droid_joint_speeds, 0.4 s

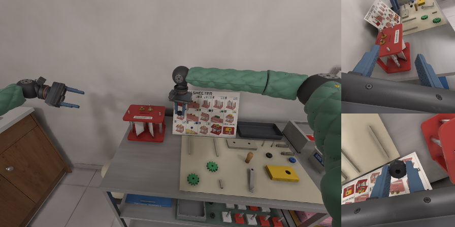R joints 90 46 -93 104 89 -87 -91, 781 -197 1101, -1 0 -100, 51 86 0, 28. L joints 75 56 -75 81 152 -74 61, 855 302 1197, -11 -95 -31, -79 27 -55, 65. Torso joints 791. Base. Camera 152 -16 1566, 79 -16 -59, -20 -98 0

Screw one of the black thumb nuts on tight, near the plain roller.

[0.06, -0.50, 0.04, -0.39, 0.09, -0.06, 0.05, 0.83, 0.01, 0.00, 0.00, 0.01, 0.00, 0.00, 0.01, 0.41, -0.004, 0.000, 0.000, 0.000]
